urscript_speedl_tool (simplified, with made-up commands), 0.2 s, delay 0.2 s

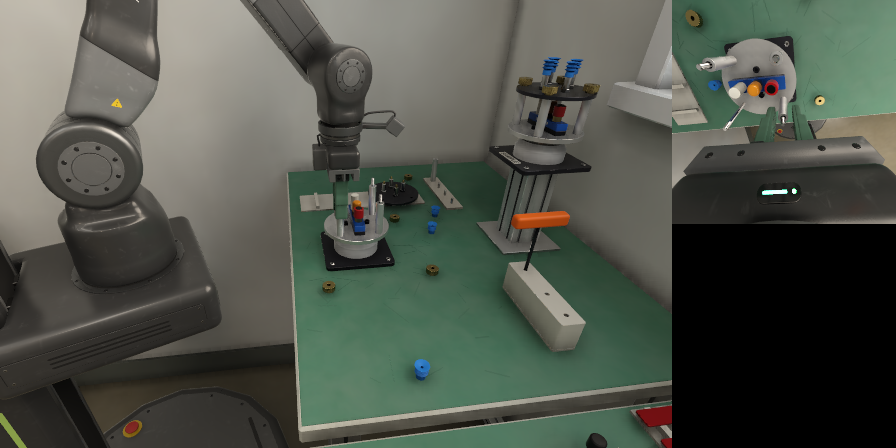R 5 322 602, 0 100 -1, 11 -1 -99, 23. Base. Camera 1259, 0 51 86, 100 1 0

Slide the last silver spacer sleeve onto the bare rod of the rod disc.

speedl(in_tool([0.037, -0.054, -0.223, 0.00, 0.00, 0.00]), a=5)
rq_move(202)
set_base([0.000, 0.000, 0.00])
